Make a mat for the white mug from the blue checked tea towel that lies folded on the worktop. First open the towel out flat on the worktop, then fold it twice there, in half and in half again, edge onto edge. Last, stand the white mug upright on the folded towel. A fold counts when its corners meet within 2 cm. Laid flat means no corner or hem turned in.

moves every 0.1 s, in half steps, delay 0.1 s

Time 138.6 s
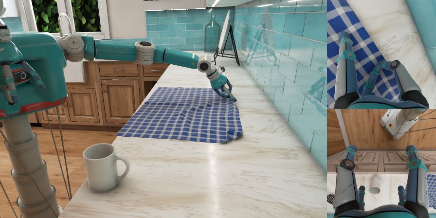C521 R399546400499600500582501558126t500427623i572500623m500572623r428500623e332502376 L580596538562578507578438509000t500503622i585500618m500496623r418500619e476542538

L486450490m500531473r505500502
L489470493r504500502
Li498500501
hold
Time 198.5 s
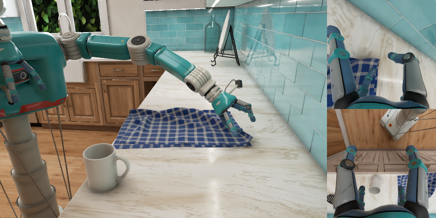C521 R399545400499600500582501558126t500427623i572500623m500572623r428500623e332502376 L563584426567564462554423466039t500527622i596500609m500475622r405500609e477530495

L445480512525512523500t500499502m500500503
L446486510525514523500t500499500i502500498m500500501
L446486510525514523500t500490496i501500499m500514494r503500503
L446484510524514521500t500498500i503500497m500501500r501500500
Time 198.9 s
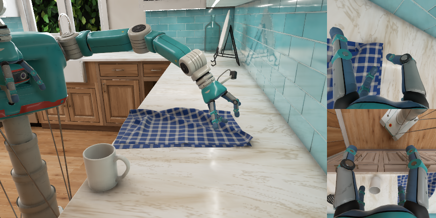C521 R399546400499600500582501558126t500427623i572500623m500572623r428500623e332502376 L550579429552580471562441448032t500523623i593500611m500478623r403500608e477522499

L446488510522516522500t500496499i502500498m500508497r502500501
L444488511521516525500t500503502i504500497m500495502r499500499
L443488511521516525500m500496502r497500497
L440488510520518523500r497500497
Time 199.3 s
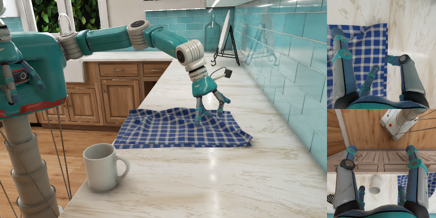C521 R399546400499600500582501558126t500427623i572500623m500572623r428500623e332502376 L538577431534592481563462432021t500518622i592500612m500485621r407500612e477518499

L436490509518520521500i503500497r497500497
L432494511518522521500r498500498
L428496512518522521500r498500498
L419498511515524520500i502500498
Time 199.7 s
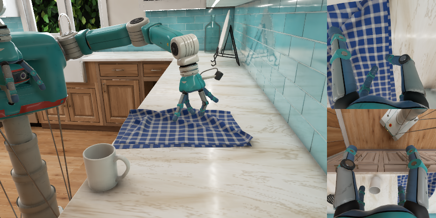C521 R399546400499600500582501558126t500427623i572500623m500572623r428500623e332502376 L524576433516598491556483419027t500520623i594500611m500480623r407500611e477515499

L413500511512528517500i502500498r498500498
L405506511509530514500r498500498
L398510510506532511500r496500496
L396514510504532505500i502500498e501488523
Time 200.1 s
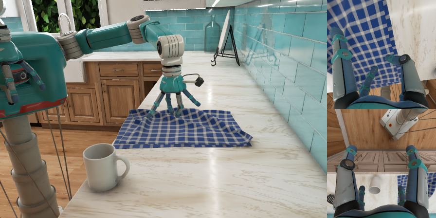C521 R399546400499600500582501558126t500427623i572500623m500572623r428500623e332502376 L507577435504600498541497409027t500520623i593500611m500480623r408500612e477513503

L395518508501532502500e500488519
L397518508501532502500i502500498e499492511
L403518508501530502500i502500498
L424512507501524502500i502500498
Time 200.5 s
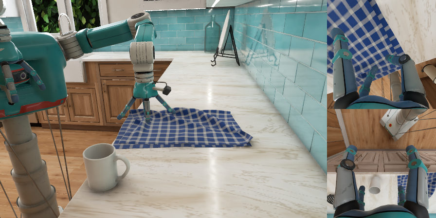C521 R399546400499600500582501558126t500427623i572500623m500572623r428500623e332502376 L481581437501600500514500401027t500520623i592500612m500480623r408500612e477511507

L449508505499516503500i502500498
L473502503498508501500
L492500503500502500500
Li504500497
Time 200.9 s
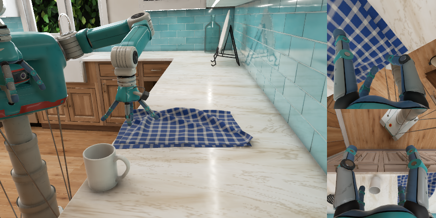C521 R399546400499600500582501558126t500427623i572500623m500572623r428500623e332502376 L469584438500600500501500400027t500520623i590500614m500480623r408500612e477511507

hold
L498496501500508500500i506500495m500501500
L498496501500546500500t500496499i503500497m500507498r497500497
L499498503500588500500t500500501i503500497m500501500r496500496
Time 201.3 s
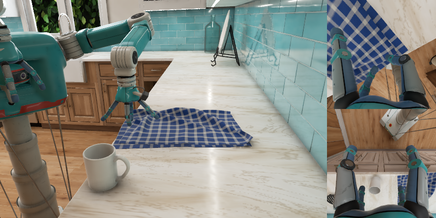C521 R399546400499600500582501558126t500427623i572500623m500572623r428500623e332502376 L469584438500600500499500400027t500520623i593500611m500480623r408500612e477511507

L499498503500606500500t500499500
L500496500501610502500e501500502
L498496501501610502500
L498498501498602501500
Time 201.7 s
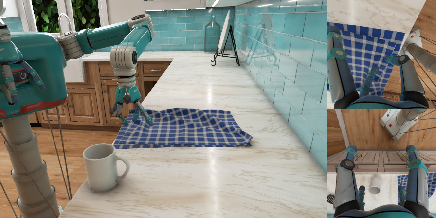C521 R399545400499600500582501558126t500427623i572500623m500572623r428500623e332502376 L469584438500600501431500427024t500519623i596500609m500482623r408500612e477512507

L498502501500568500500r498500498
L497504497500532500500
L495508491500522500500
L496512489500524500500r498500498
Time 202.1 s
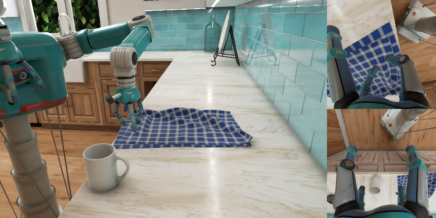C521 R399546400499600500582501558126t500427623i572500623m500572623r428500623e332502376 L469585437500600500404500472024t500519623i596500608m500481623r408500613e478513507

L496516489500528500500
L494516489500528500500
L492514490498528501500r496500497
L494512489498524501500
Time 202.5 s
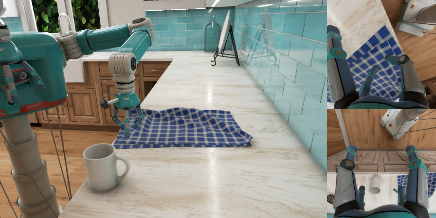C521 R399546400499600500582501558126t500427623i572500623m500572623r428500623e332502376 L468589435500600501400500493024t500519623i596500608m500481623r410500614e478516503

L496508493500518500500
L497504497500512500500r497500497
Lr497500497
L498498501r497500497
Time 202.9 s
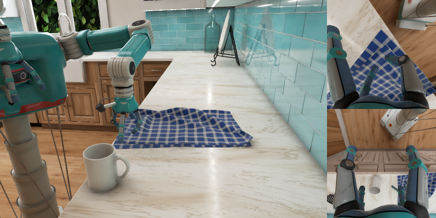C521 R399546400499600500582501558126t500427623i572500623m500572623r428500623e332502376 L467591433500600500400500507024t500519623i596500608m500481623r406500611e477518501

L498498501500500500500
hold
L499500503
L497512499500502500500
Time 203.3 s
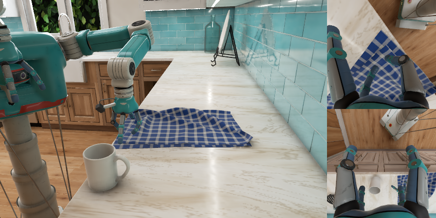C521 R399546400499600500582501558126t500427623i572500623m500572623r428500623e332502376 L467591432500600500400500508024t500519623i596500608m500481623r407500611e477518501

L496524495
L496526495500502500500e499508490
L497520499
L498516501
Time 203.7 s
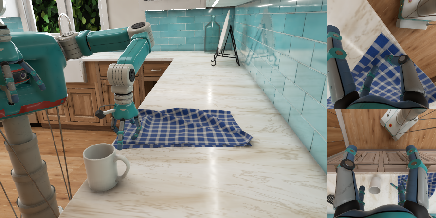C521 R399546400499600500582501558126t500427623i572500623m500572623r428500623e332502376 L466597431500600500400500509024t500519623i596500608m500481623r407500611e477520499

L499516503
hold
hold
L499502503t500497500m500503500
Lt500496500m500504500
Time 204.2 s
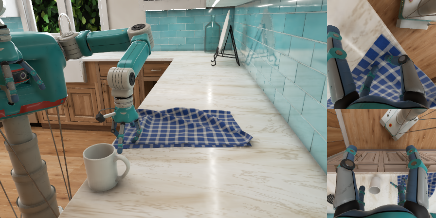C521 R399545400499600500582501558126t500427623i572500623m500572623r428500623e332502376 L466599431500600500400500509024t500519623i596500608m500482623r407500611e477521499

hold
Lt500496500m500504500
Lt500496500m500504500
Lm500504500
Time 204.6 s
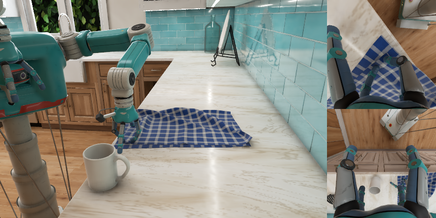C521 R399546400499600500582501558126t500427623i572500623m500572623r428500623e332502376 L466599431500600500400500509017t500515623i596500608m500485623r407500611e477521499

Lt500496500m500504500
Lt500496500m500504500
Lt500496500m500505500
Lt500495500m500505500
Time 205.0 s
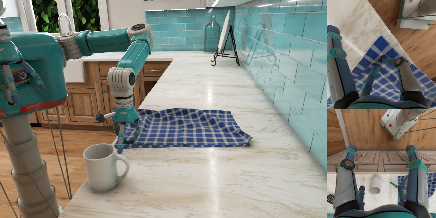C521 R399546400499600500582501558126t500427623i572500623m500572623r428500623e332502376 L466599431500600500400500509010t500511623i596500608m500488623r406500611e477521499

Lt500495500m500500499
Lt500495500m500499500
Lt500494497i499500501m500510496r498500498
Lt500487491i496500503m500523487r500500499
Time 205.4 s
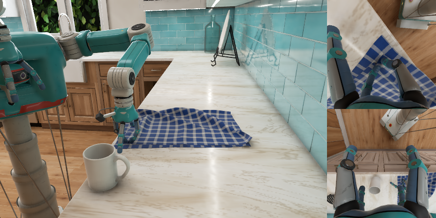C521 R399545400499600500582501558126t500427623i572500623m500572623r428500623e332502376 L466599431500600500400500509006t500507624i596500608m500487624r406500611e477521499

Lt500480484i495500504m500533476r503500502
Lt500480484i495500504m500531476r504500503
Li495500504r504500503
Li495500504r502500502
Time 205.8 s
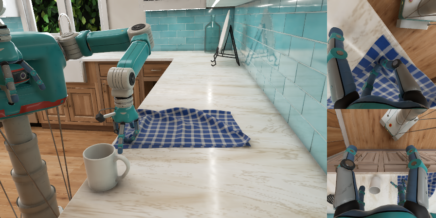C521 R399546400499600500582501558126t500427623i572500623m500572623r428500623e332502376 L466599431500600500400500509000t500505622i592500612m500493622r412500615e477521499

Li494500504m500529477r501500501
Li494500504
Li494500504r501500500
L499500503i494500503
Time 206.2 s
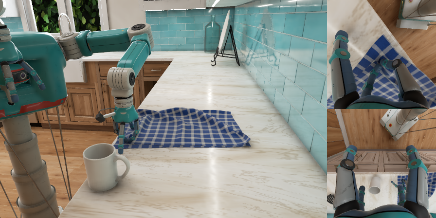C521 R399545400499600500582501558126t500427623i572500623m500572623r428500623e332502376 L466599431500600500400500509000t500506622i586500616m500493622r414500617e477521499

L499486503i494500503
L499472503i494500503
L498466494i495500502
L498470488i496500502
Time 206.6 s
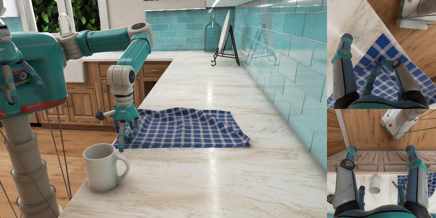C521 R399546400499600500582501558126t500427623i572500623m500572623r428500623e332502376 L466596431500600500400500509000t500506622i579500620m500493622r419500620e477520499

L499480490
hold
hold
hold
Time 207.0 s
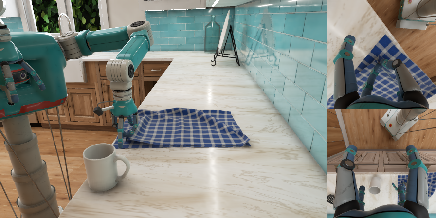C521 R399546400499600500582501558126t500427623i572500623m500572623r428500623e332502376 L466593430500600500400500509000t500506622i575500622m500493622r419500620e477519498

hold
L497498491500496500500
L495500479500492500500
L495502472500492500500
L496506476500492500500
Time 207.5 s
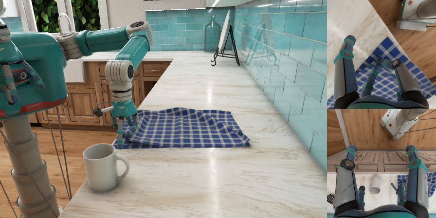C521 R399546400499600500582501558126t500427623i572500623m500572623r428500623e332502376 L466593427500600500400500507000t500506622i575500622m500493622r419500620e476519496

L497510484499494498500
L497512492499494498500
L497508499
hold
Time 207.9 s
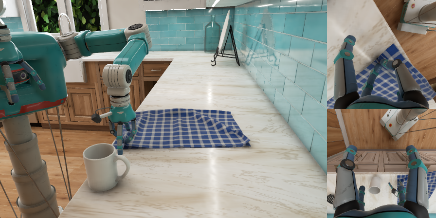C521 R399546400499600500582501558126t500427623i572500623m500572623r428500623e332502376 L465595423500600500400500501000t500506622i575500622m500493622r419500620e475521491

hold
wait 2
Lt500482487i502500499m500526480r495500497
Lt500494494i510500495m500512491
Lt500509500i514500492m500494500r489500493
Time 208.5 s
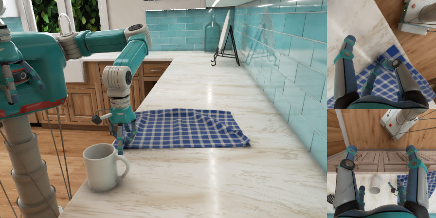C521 R399546400499600500582501558126t500427623i572500623m500572623r428500623e332502376 L465596423500600500400500501000t500506622i575500622m500493622r419500620e475521491

Lt500514501i516500490m500487502r487500490
Lt500515502i513500491m500485503
Lt500508501m500490502
Li505500496
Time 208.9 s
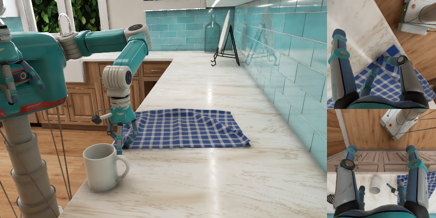C521 R399546400499600500582501558126t500427623i572500623m500572623r428500623e332502376 L465596423500600500400500501016t500515622i590500614m500487622r409500613e475521491

Lt500499500m500499500
L501482502i501500499r499500499
L502458506
L508440516500492500500
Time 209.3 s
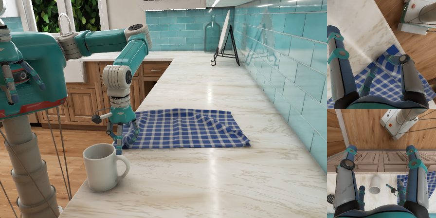C521 R399546400499600500582501558126t500427623i572500623m500572623r428500623e332502376 L465595423500600500400500501027t500520623i596500609m500480623r404500609e475521492

L521432531500478500500
L527438535500474500500
L522458528500478500500
L515476518500486500500
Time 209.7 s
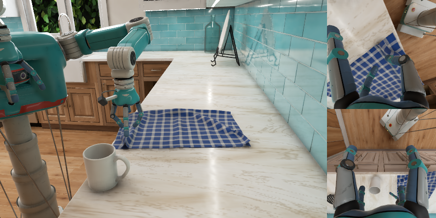C521 R399545400499600500582501558126t500427623i572500623m500572623r428500623e332502376 L469582428500600500401500488026t500520623i596500608m500480623r405500610e476514499

hold
hold
hold
L496510493500506500500
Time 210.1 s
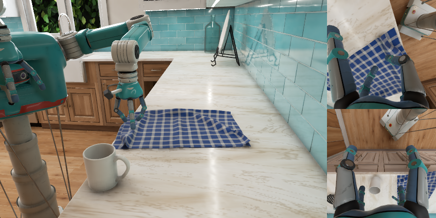C521 R399546400499600500582501558126t500427623i572500623m500572623r428500623e332502376 L471579430500600500402500482026t500520623i596500608m500480623r405500610e477513502

L495526485500514500500
L492540477500522500500e496518470
L491548474500526500500e495522466
L493550479500520500500e496528470
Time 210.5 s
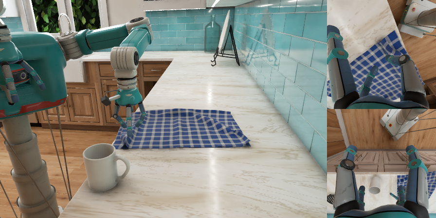C521 R399546400499600500582501558126t500427623i572500623m500572623r428500623e332502376 L470585427500600500400500492026t500520623i596500608m500480623r405500610e476515498

L494546489500512500500
L497536497500506500500
L499528503
L499522503
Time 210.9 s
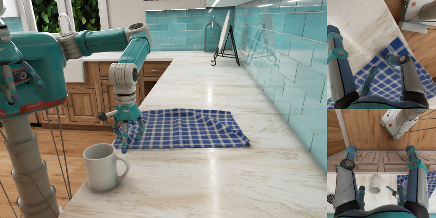C521 R399546400499600500582501558126t500427623i572500623m500572623r428500623e332502376 L470595424500600501400500502026t500520623i596500608m500480623r405500610e476521493

L498516501t500502500m500498500
L496508501
L494502502t500505500m500496500
L494500502t500505501m500495501
